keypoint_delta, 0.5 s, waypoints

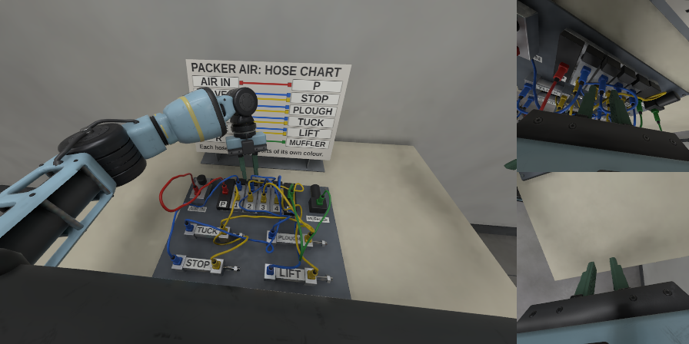R 554 275 236, -18 98 1, 9 1 100, 26. L -26 417 345, 10 90 -42, 97 0 22, 25. Base. Head 5 50. Camera 522, 0 76 64, 100 0 0

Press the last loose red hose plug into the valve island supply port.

R500500500 L503528488500499498500499498 B500500500
